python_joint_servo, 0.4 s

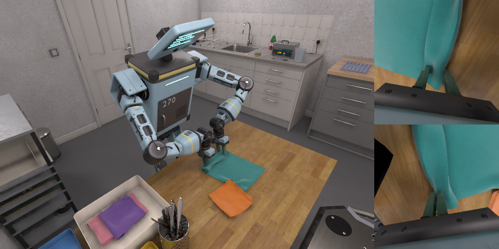R joints 65 16 -91 101 47 -85 -3, 336 -10 784, 7 0 -100, 100 1 7, 5. L joints 88 32 -125 116 40 -63 16, 338 148 770, 23 1 -97, -97 -1 -23, 34. Torso joints 494. Base. Camera 917 -710 1651, -61 58 -54, 71 70 -4
right.servo_j([1.132, 0.278, -1.593, 1.761, 0.829, -1.491, -0.061])
right.gripper.move(0.005)
left.servo_j([1.530, 0.554, -2.178, 2.028, 0.706, -1.105, 0.277])
left.gripper.move(0.034)
torso.move(0.494)
base.move(0.000, 0.000, 0.000)

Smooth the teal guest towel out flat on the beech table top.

right.servo_j([1.134, 0.278, -1.593, 1.763, 0.827, -1.492, -0.060])
left.servo_j([1.544, 0.553, -2.174, 2.005, 0.794, -1.073, 0.221])
left.gripper.move(0.025)
